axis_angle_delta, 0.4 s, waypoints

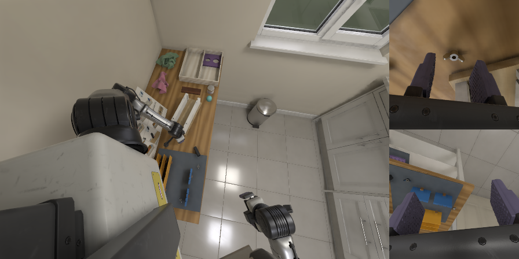R 357 -130 1190, 0 0 -100, 0 -100 0, 94. L 170 356 902, 2 1 -100, -26 97 0, 50. Base. Head 70 69. Camera 179 53 1807, 12 34 -93, 94 -34 0

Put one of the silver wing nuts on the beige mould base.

right position: 0.0 0.0 0.0
left position: 0.5 0.0 -2.5; rotation: 0.27 -0.95 0.15 10.5; gripper: 4.4
base: 0.0 0.0 0.0
